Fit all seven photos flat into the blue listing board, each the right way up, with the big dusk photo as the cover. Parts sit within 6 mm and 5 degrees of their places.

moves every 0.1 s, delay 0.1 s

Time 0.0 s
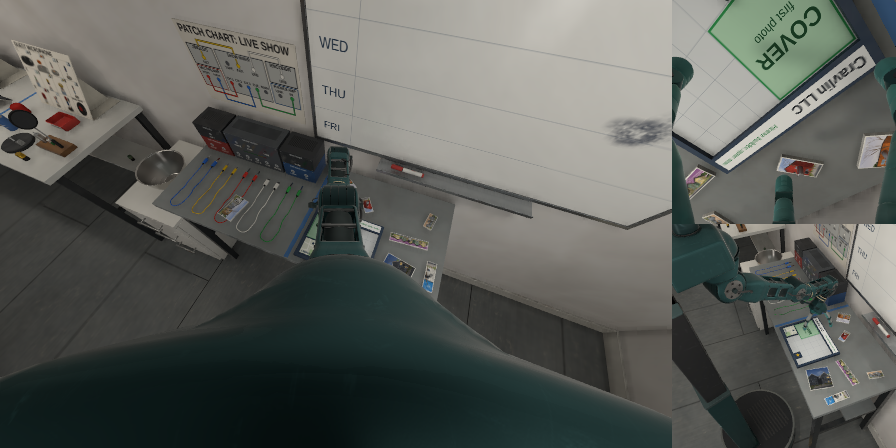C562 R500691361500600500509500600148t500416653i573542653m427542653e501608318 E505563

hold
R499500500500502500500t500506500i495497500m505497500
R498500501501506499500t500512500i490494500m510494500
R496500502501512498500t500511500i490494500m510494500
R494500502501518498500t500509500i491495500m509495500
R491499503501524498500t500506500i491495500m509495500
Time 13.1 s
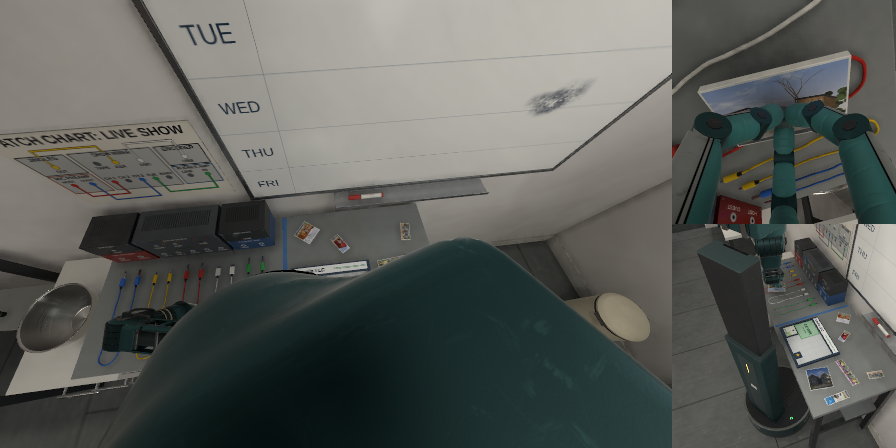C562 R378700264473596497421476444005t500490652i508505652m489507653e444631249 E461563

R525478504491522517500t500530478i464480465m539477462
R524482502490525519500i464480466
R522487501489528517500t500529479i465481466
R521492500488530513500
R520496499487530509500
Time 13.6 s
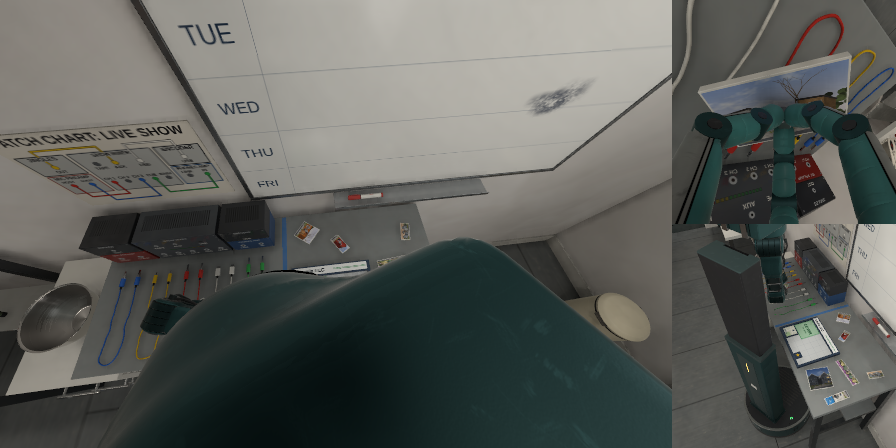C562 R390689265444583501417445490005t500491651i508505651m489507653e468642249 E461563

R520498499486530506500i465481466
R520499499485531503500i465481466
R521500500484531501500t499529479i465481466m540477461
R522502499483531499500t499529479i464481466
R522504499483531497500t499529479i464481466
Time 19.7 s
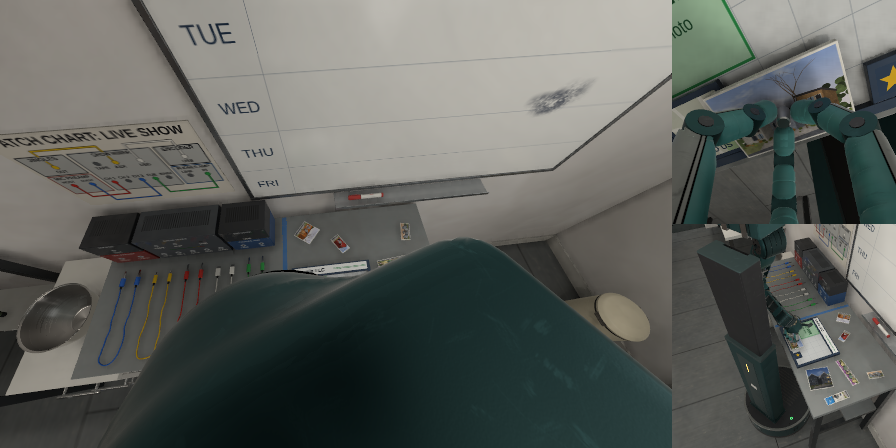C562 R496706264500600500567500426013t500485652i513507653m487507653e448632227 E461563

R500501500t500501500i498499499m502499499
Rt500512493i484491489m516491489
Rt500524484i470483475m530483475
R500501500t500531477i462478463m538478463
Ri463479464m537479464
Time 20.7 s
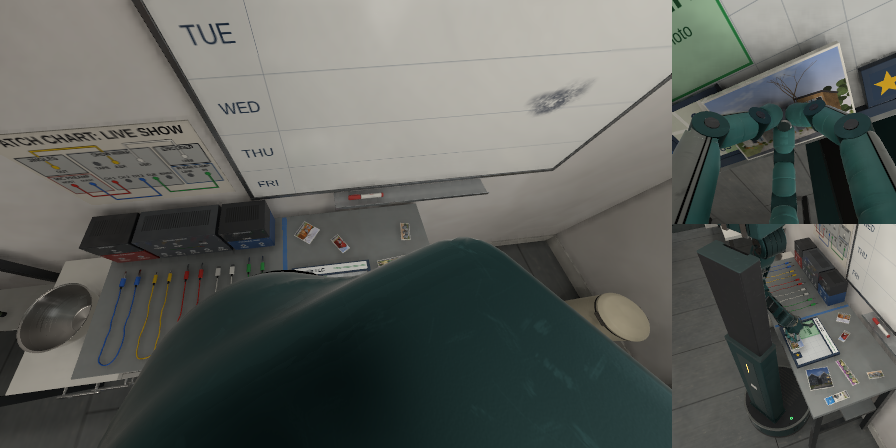C562 R498705265501600500567500426005t500490651i509505652m490505652e450633226 E461563

R506500504
R502500501
hold
hold
R499502500500500498500
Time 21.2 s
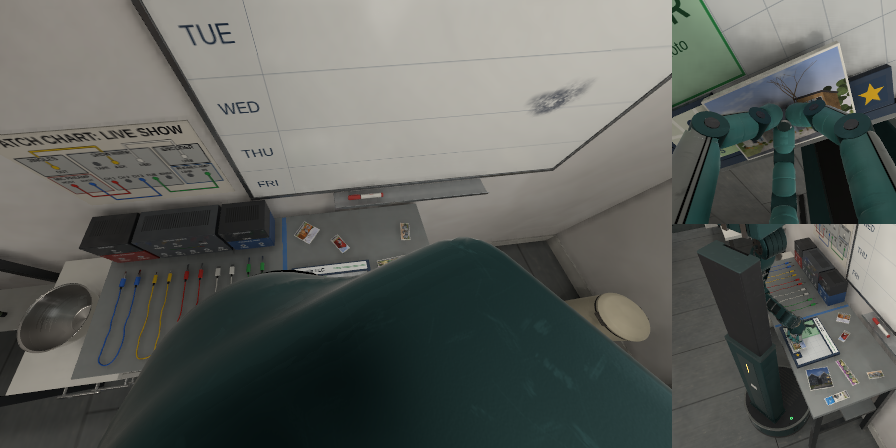C562 R500704267500600500568499427005t500490651i509505652m490505652e454635225 E461563

R500504500499500497500
R500504500499500497500
R500504500
R499504500500500499500
hold
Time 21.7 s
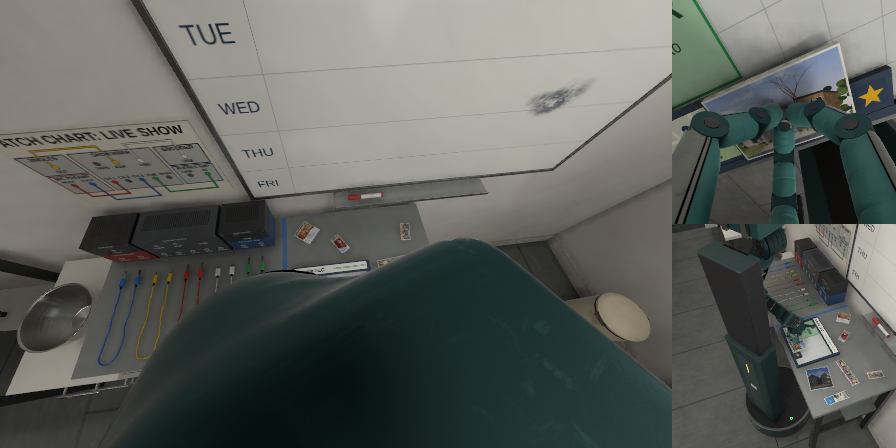C562 R500706267504600499568496427005t500490651i509505652m490505652e454634222 E461563

R498501500
R497501500
R498502500500500501500
R498503499500500502500
R498504499500500503500
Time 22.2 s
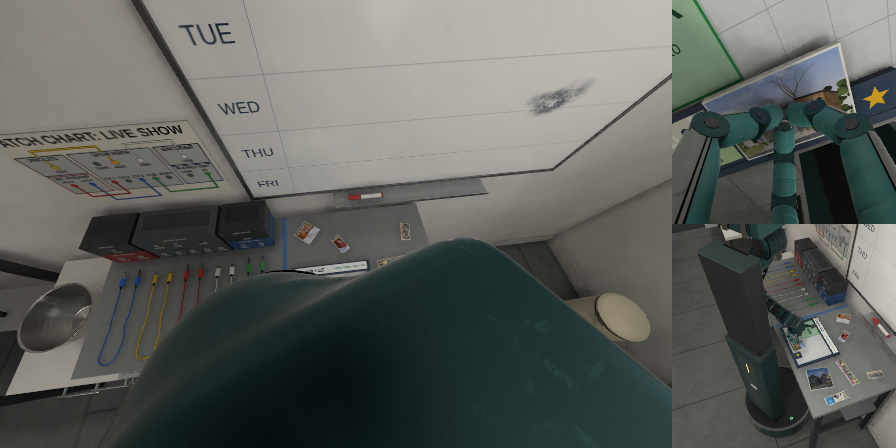C562 R499707267505600499568496427005t500490651i509505652m491505652e454634221 E461563

R498504499
R499503498
R499502497
hold
R498501498
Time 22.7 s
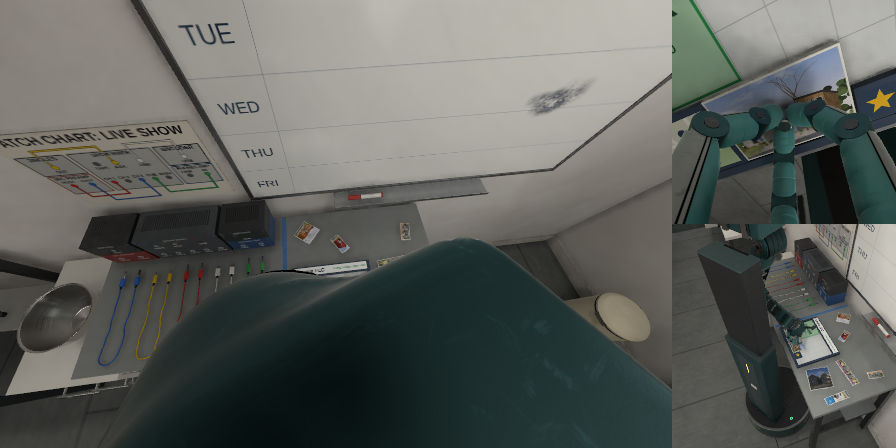C562 R500708266502600499568498427005t500490651i509505652m491505652e454634224 E461563

hold
hold
R500500500500500500500
hold
hold
hold
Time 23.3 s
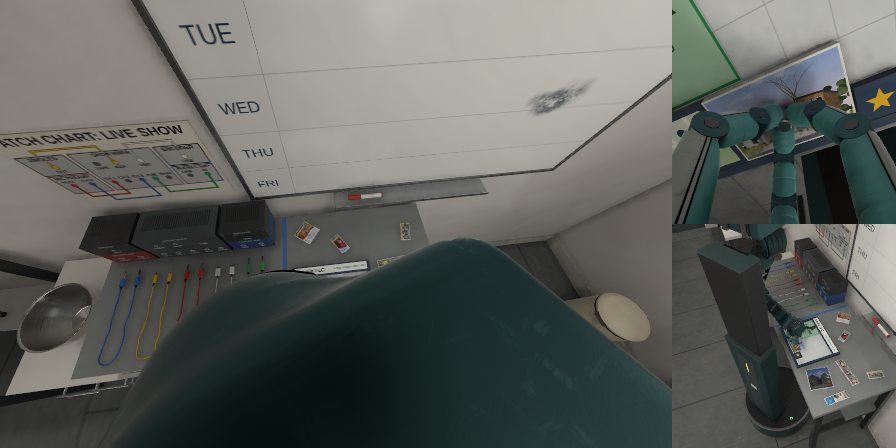C562 R500708266502600499568498427005t500490651i509505652m491505652e454634224 E461563

Rt500524484i467482472m533482472
R499500499t500511494i484492490m516491490
R498500499t500499500i500500501m500500501
R498501499499500501500t500499500i501500500m499500500
R498501499t500499500i501501500m499501500
Rt500499499i501501499m498501499
Rt500496499i503502499m496502499
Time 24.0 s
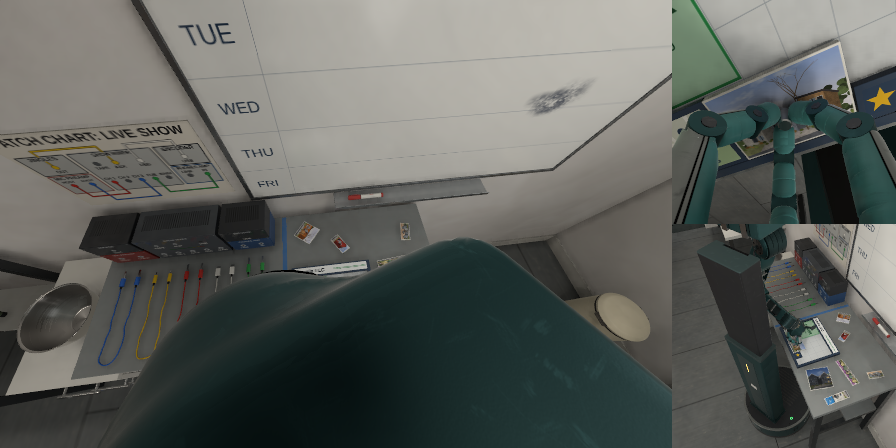C562 R499708266502600498568498427010t500487652i512507653m489506652e454634224 E461563

Rt500493500i506503499m494503500
Ri506504500
Rt500496502i506503501
R501499500i502501501m498501501
R501493501m498501501
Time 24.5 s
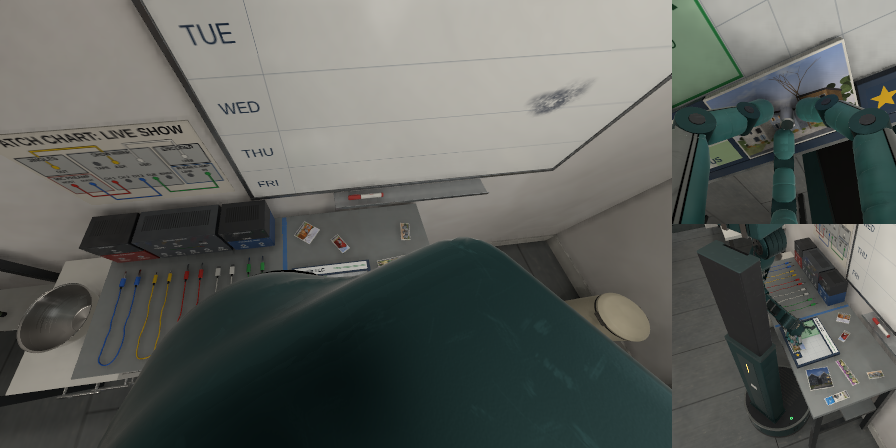C562 R499709266501600498568498427023t500481651i518510652m484509652e454634224 E461563

R501485502t500498501i499499500
R509479504t500499500
R521478507500499499500
R537483511
R549490515501499499500t500501500
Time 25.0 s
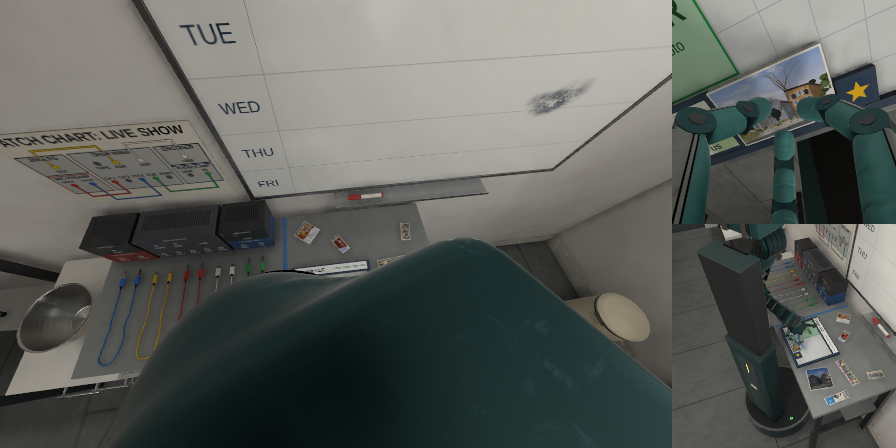C562 R504700268502600498568497427025t500479653i518511652m482510653e456636226 E461563

R557495518501499498500
R559498519500498497500
R558499518500498497500
R556499518501498497500
R557500518501498497500
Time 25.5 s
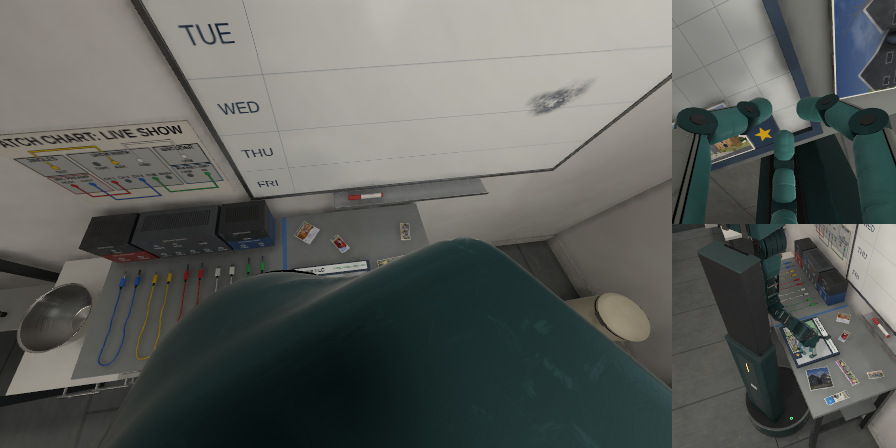C562 R533698276506600499570495429025t500480653i518510652m482510653e481645239 E461563

R558502518500498497500
R558503518500498497500
R558504518501498497500
R557503517501498497500
R555501515501498497500
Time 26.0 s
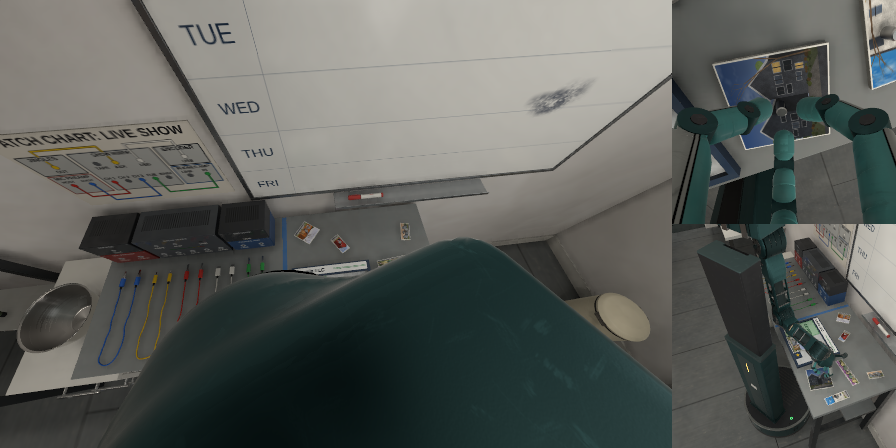C562 R564699286511599501573493432025t500480653i518510652m482510653e509643250 E461563

R548500514
R539502513
R526505510500500499500
R515506506
R507504503
